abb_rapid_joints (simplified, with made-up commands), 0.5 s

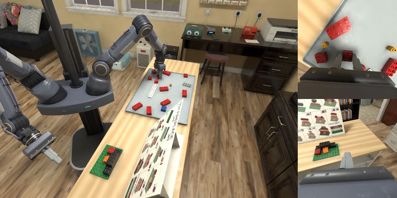R joints -19 41 -20 108 -66 -32 32, 578 -45 127, 61 59 -53, 69 -72 0, 0. L joints 73 28 -42 98 36 46 -37, -36 620 28, 0 0 -100, 100 6 0, 31. Torso joints 531. Base. Camera 1012 210 765, -72 22 -66, 29 96 0
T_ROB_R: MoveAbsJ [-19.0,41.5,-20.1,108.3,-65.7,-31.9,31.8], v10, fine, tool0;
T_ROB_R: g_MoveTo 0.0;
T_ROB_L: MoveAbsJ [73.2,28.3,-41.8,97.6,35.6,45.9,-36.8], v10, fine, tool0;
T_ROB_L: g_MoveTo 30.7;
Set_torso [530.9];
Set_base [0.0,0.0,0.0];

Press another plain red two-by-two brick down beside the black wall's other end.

T_ROB_R: g_MoveTo 1.4;
T_ROB_L: MoveAbsJ [71.7,25.9,-43.3,97.4,33.3,47.9,-35.1], v20, fine, tool0;
T_ROB_L: g_MoveTo 0.2;
